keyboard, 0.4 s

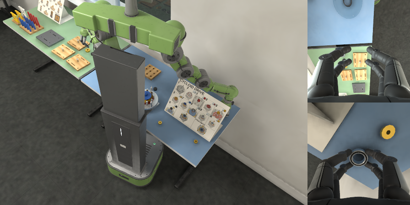R 587 1438 1066, 0 100 0, -5 0 100, 30, tips 19 -23 146, 18 23 146, -18 22 146, -18 -22 146. L -448 1113 1452, 0 100 0, -71 0 -71, 37, tips 18 26 147, 18 -26 147, -18 -26 146, -18 26 146. Base. Camera 1462, 3 78 63, 100 -4 0

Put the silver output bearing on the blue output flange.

R> a35 r35 w33 x15 thumb 0 4 -1 index 0 -5 -2 middle 0 -5 -2 ring 0 5 -2
